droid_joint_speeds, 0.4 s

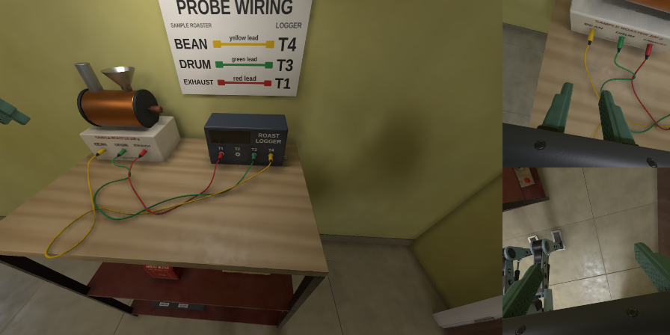R joints 71 126 -18 129 127 -91 21, 277 -439 191, 0 0 -100, 0 -100 0, 110. L joints 138 72 -71 79 85 -102 7, 536 560 231, 37 1 -93, 2 -100 0, 33. Torso joints 328. Base. Head 4 40. Camera 224 6 387, 76 6 -65, 7 -100 0

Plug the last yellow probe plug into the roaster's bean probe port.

[0.00, 0.00, 0.00, 0.00, 0.00, 0.00, 0.00, 0.00, 0.07, 0.01, 0.05, 0.02, 0.00, -0.12, 0.01, 0.70, 0.000, 0.000, 0.000, 0.000, 0.00, 0.00]
